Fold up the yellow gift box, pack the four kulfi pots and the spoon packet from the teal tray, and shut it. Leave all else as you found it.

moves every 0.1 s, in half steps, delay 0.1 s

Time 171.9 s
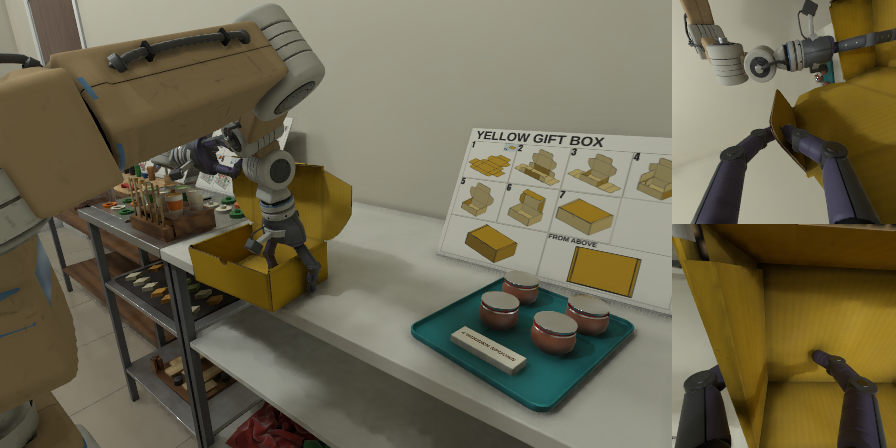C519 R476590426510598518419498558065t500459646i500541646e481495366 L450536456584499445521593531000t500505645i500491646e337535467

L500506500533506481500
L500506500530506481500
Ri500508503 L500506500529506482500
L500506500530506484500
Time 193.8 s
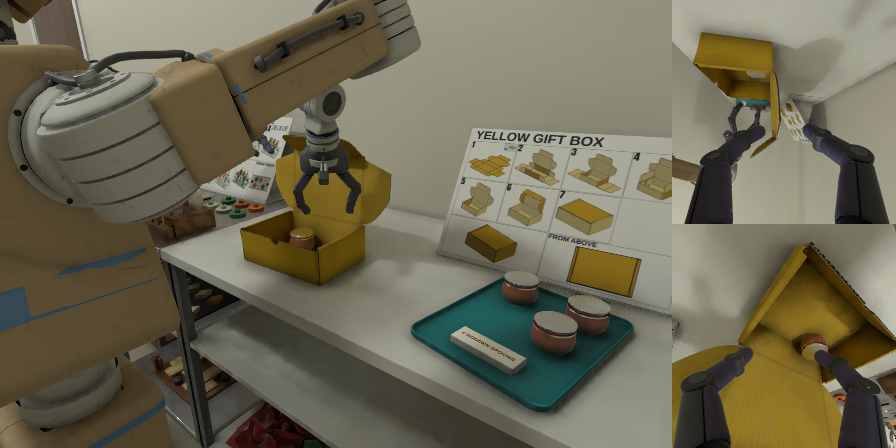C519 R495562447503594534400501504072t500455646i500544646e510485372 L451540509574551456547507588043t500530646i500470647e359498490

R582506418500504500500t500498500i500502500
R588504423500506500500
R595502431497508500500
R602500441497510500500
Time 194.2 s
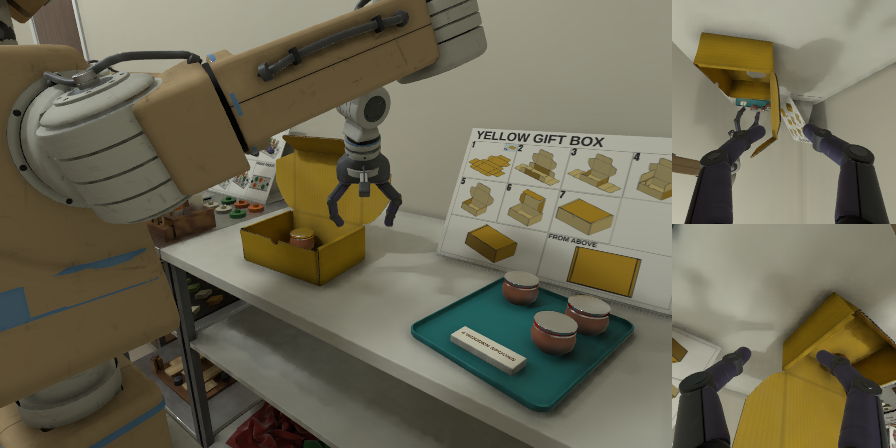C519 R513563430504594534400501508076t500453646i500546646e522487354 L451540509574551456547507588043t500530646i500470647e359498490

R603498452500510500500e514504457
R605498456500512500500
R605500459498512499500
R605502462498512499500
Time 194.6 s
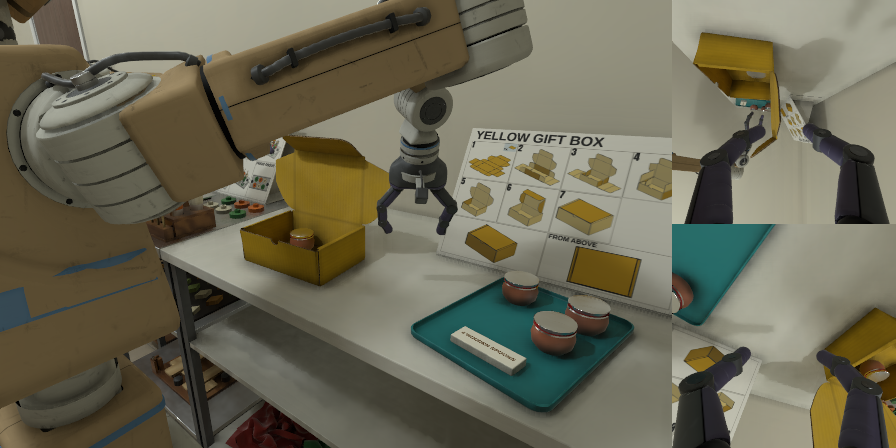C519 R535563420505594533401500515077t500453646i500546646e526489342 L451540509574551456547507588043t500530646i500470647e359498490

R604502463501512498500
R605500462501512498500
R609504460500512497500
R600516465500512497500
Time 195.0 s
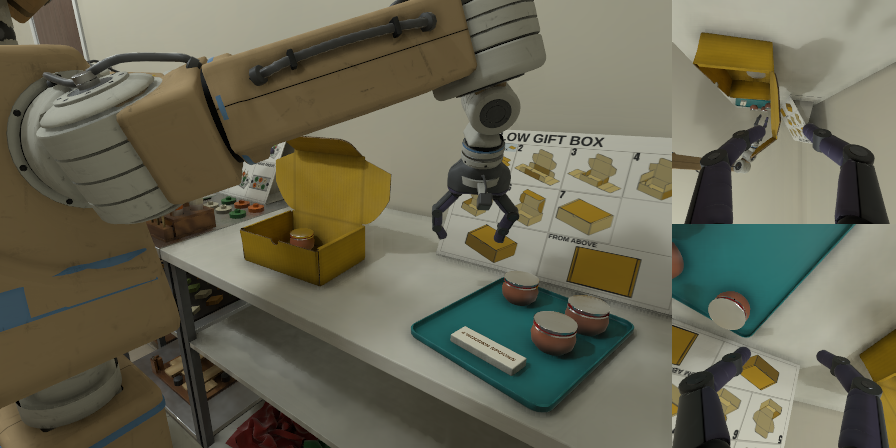C519 R558564412508594533403500524077t500453646i500546646e527491340 L451540509574551456547506588043t500530646i500470647e359498490

R587530470500510497500
R554546481
R521550492
R500534497
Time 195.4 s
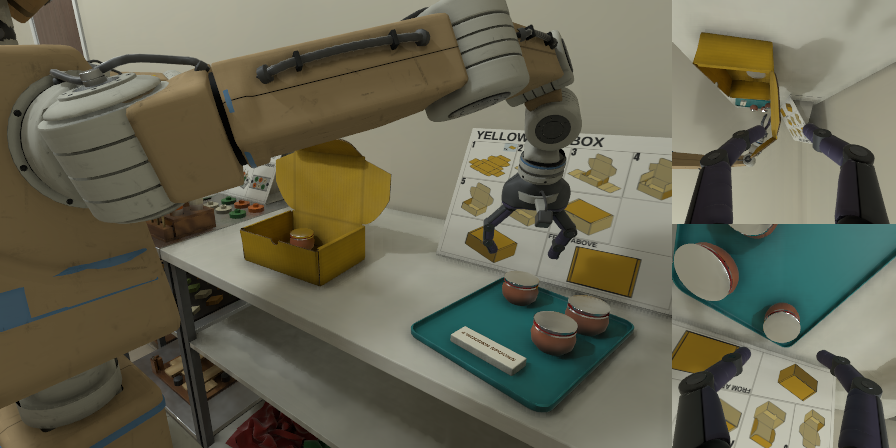C519 R576571406510594532404500529077t500453646i500546646e527496347 L451540509574551457547506588043t500530646i500470647e359498490

hold
hold
R496498499500502500500
hold
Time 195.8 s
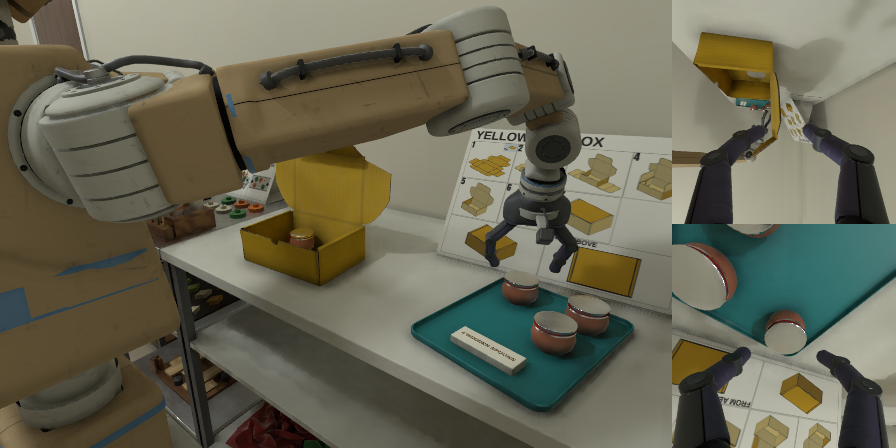C519 R576575406511594532404501530077t500453646i500546646e527499346 L451540509574551456547506588043t500530646i500470647e359498490

hold
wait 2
R495496496
hold
R495498496
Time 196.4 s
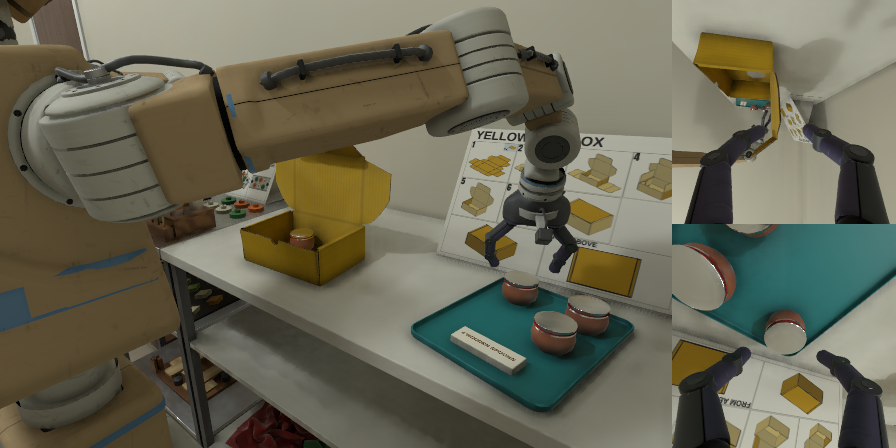C519 R576575406511594532405501530077t500453646i500546646e527499346 L451540509574551456547507588043t500530646i500470647e359498490

hold
hold
hold
R494518495
R492540493
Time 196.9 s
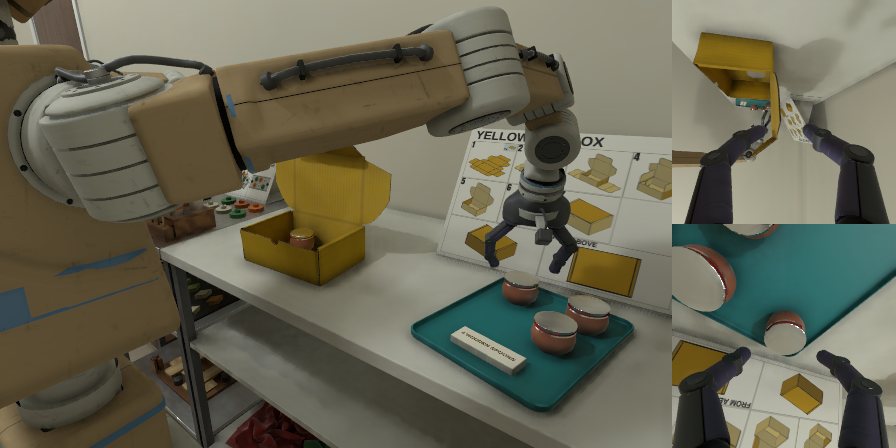C519 R576576406511594532405501530077t500453646i500546646e527499346 L451540509574551456547507588043t500530646i500470647e359498490

R494548492
R497540495
R498522496
hold
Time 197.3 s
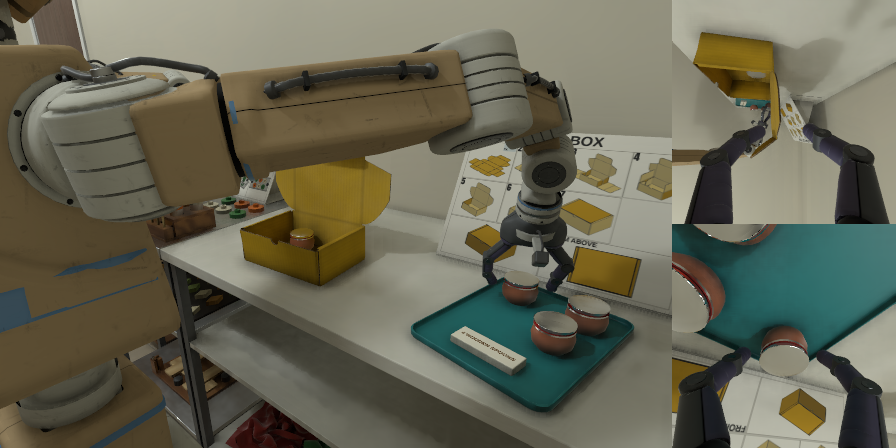C519 R576585405511594532405501530077t500453646i500546646e528504345 L451540509574551456547507588043t500530646i500470647e359498490

hold
Rt500506500i500494500
Rt500512500i500488500
Rt500512500i500488500
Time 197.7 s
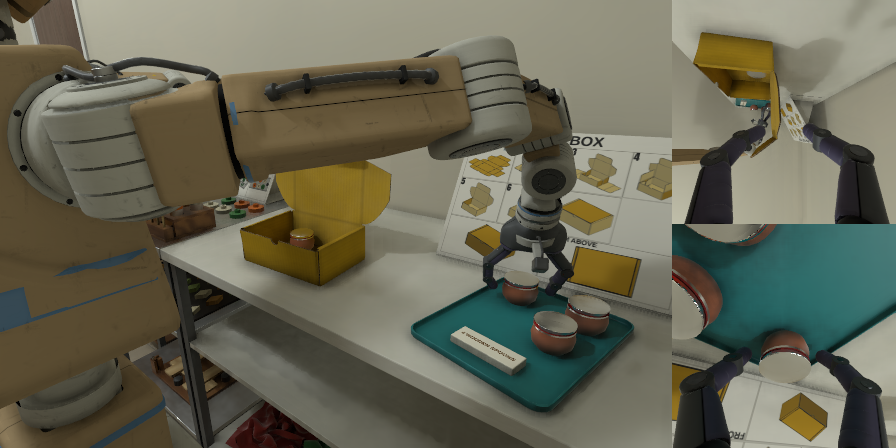C519 R576586405511594532405501530071t500456646i500544646e528505345 L451540509574551456547506588043t500530646i500470647e359498490

Rt500512500i500488500
Rt500507499i500489499
Rt500516496i500473493
Rt500528490i500458483
Rt500531489i500455480
R497494497t500533488i500453479
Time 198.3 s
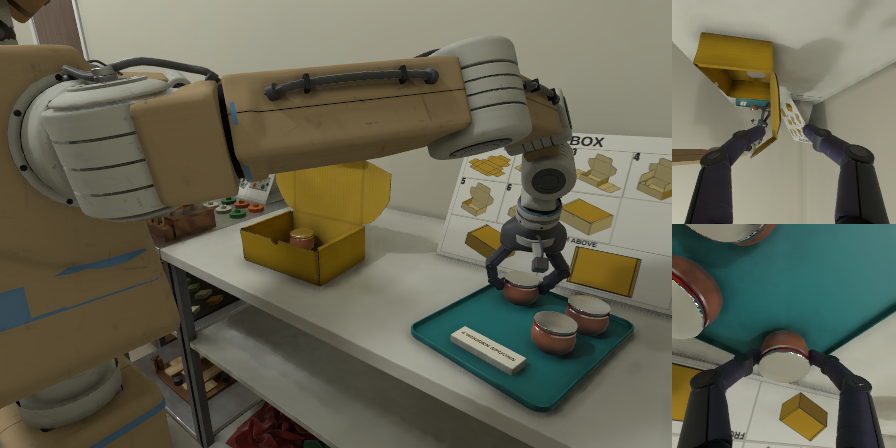C519 R576586405511594532405501530049t500467645i500533646e528505345 L451540509574551456547507588043t500530646i500470647e359498490

R495474496i500454480
R491448498t500531489i500455481
R480418501t500530489i500456481e495450493
R466406505t500530490i500457482
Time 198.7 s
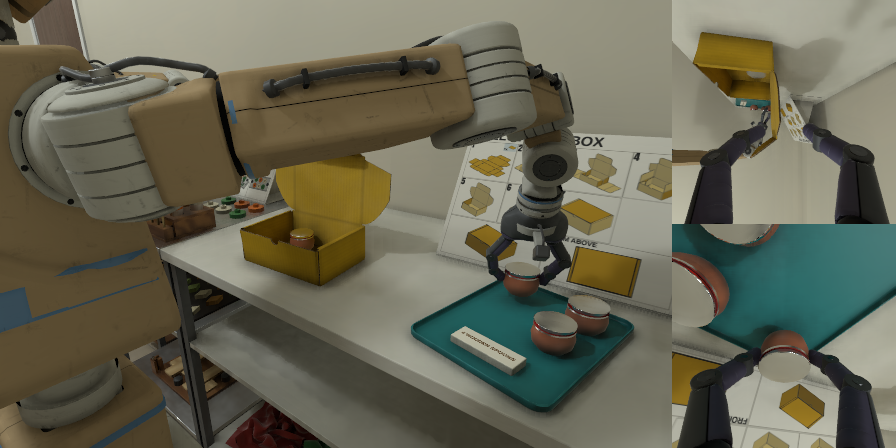C519 R575579404511594532405501530048t500468645i500533646e528502344 L451540509574551456547507588043t500530646i500470647e359498490

R457422510t500529490
R458450511i500458483
R472474508
hold
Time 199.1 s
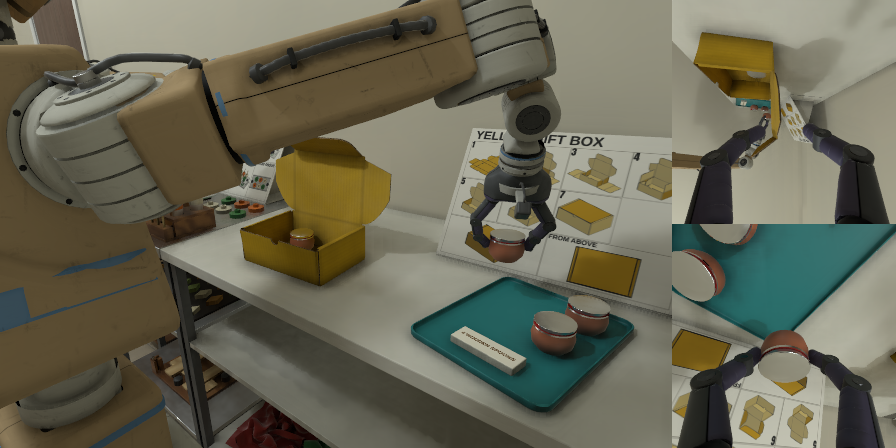C519 R568565407511594532405501530049t500468645i500533646e527492340 L451540509574551456547507588043t500530646i500470647e359498490

R496496499
hold
R493496499
R479494506500498500500
R461494514500494500500
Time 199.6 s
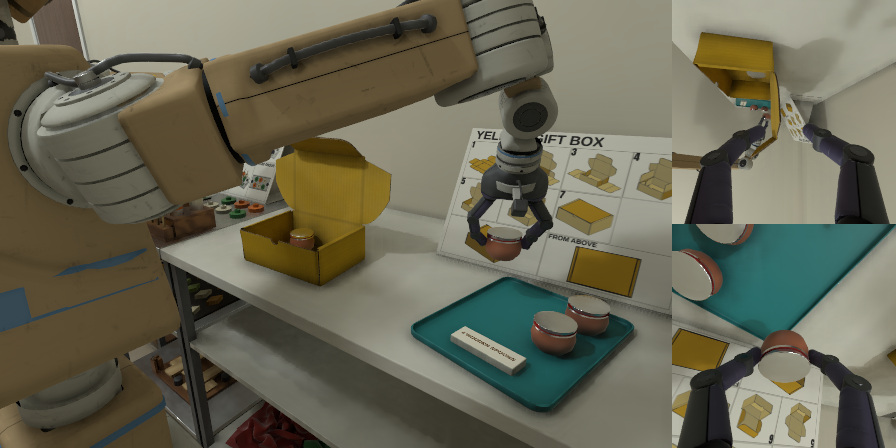C519 R567565407511594532405501530049t500468645i500533646e527492340 L451540509574551456547507588043t500530646i500470647e359498490

R432492526500492500500
R407488536500490500500
R395488538500490500500
R391490537500488500500
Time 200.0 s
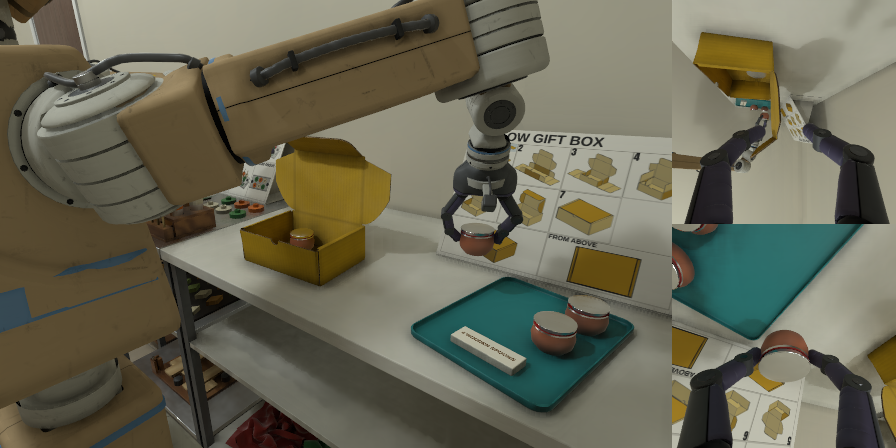C519 R555564412510594532403501525048t500468645i500533646e527491339 L451540509574551456547507588043t500530646i500470647e359498490

R395490536502488501500e491488529
R393490537500488503500e488486535
R396490537500488503500e486488543
R395490541502488501500e481488552
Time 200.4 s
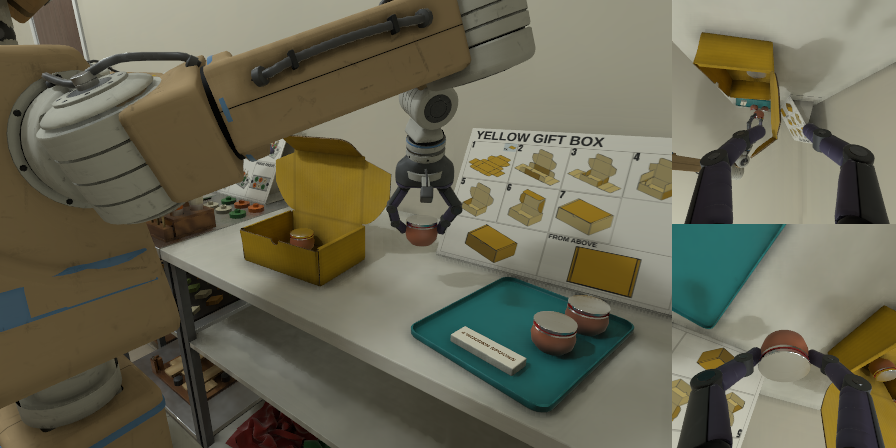C519 R533563420507594533402501518048t500468645i500533646e526489343 L451540509574551456547507588043t500530646i500470647e359498490

R400492551500488500500
R408494557500488500500t500528491i500459484
R414496568500488503500
R419496578502490501500
